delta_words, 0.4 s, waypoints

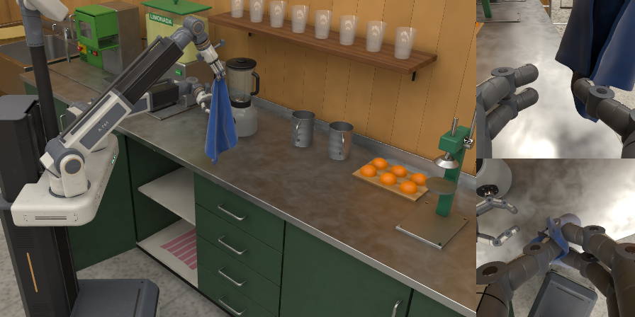R -72 735 2007, 37 89 27, 47 7 -88, 0, tips 0 -3 145, 12 12 147, -12 11 146. L -78 962 2149, 56 20 -81, -82 1 -57, 30, tips 0 24 145, 12 -23 146, -12 -23 146. Camera 2073, 0 49 87, 100 -1 0

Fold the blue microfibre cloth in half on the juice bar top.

R left 2 down 1 ccw 1 tipleft 1t500520488i500481491m500484492 L left 9 down 5 ccw 2 close 10t500495499i500503500m500503499
